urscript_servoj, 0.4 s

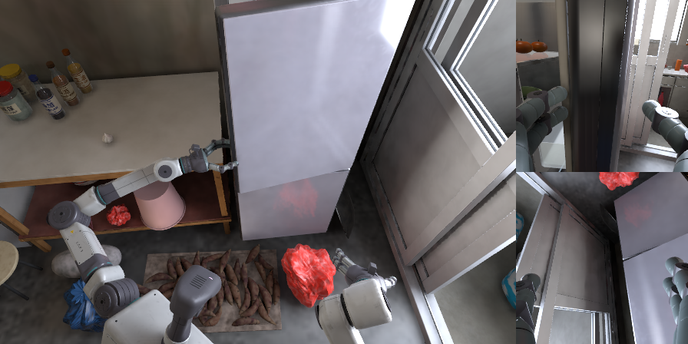R joints 149 58 -60 110 98 -105 -47, 643 -287 324, 62 15 -77, -22 98 1, 126, tips 0 -75 146, 12 74 147, -12 74 147. L joints 155 83 -114 109 -41 11 -131, 759 290 238, 84 -55 0, -55 -84 0, 79, tips 0 52 146, 12 -44 147, -12 -44 147. Torso joints 7. Camera 242 -262 1167, 45 37 -81, 63 -78 0
servoj([2.5995, 1.0200, -1.0505, 1.9273, 1.7022, -1.8256, -0.8175]) # right
rq_move(0) # right
set_thumb([0.000, -0.075, 0.146]) # right
set_index([0.012, 0.074, 0.147]) # right
set_middle([-0.012, 0.074, 0.147]) # right
servoj([2.7063, 1.4467, -1.9874, 1.9072, -0.7230, 0.1863, -2.2834]) # left
rq_move(96) # left
set_thumb([0.000, 0.052, 0.146]) # left
set_index([0.012, -0.044, 0.147]) # left
set_middle([-0.012, -0.044, 0.147]) # left
set_torso([0.007])

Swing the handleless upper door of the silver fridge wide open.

servoj([2.5986, 1.0176, -1.0517, 1.9243, 1.7000, -1.8249, -0.8191]) # right
servoj([2.7071, 1.4397, -1.9846, 1.9089, -0.7199, 0.1961, -2.2803]) # left
rq_move(95) # left
set_index([0.012, -0.046, 0.147]) # left
set_middle([-0.012, -0.046, 0.147]) # left
